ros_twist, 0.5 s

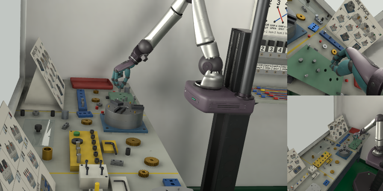R 449 -184 94, 0 0 -100, 100 0 0, 3, tips 16 39 123, 23 56 125, 6 57 125, -10 43 56, -22 42 51. Base. Camera 830 1627 631, -26 -92 -30, -97 23 11

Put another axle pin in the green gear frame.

twist: {linear: {x: -0.012, y: -0.002, z: -0.030}, angular: {x: 0.00, y: 0.00, z: 0.00}}
gripper: {position: 0.000}
thumb: {thumb_x: -0.001, thumb_y: 0.002, thumb_z: 0.000}
index: {index_x: 0.000, index_y: 0.000, index_z: 0.000}
middle: {middle_x: 0.000, middle_y: 0.000, middle_z: 0.000}
ring: {ring_x: 0.000, ring_y: 0.000, ring_z: 0.000}
little: {little_x: 0.000, little_y: 0.000, little_z: 0.000}
cmd_vel: {linear: {x: 0.000, y: 0.000}, angular: {z: 0.000}}
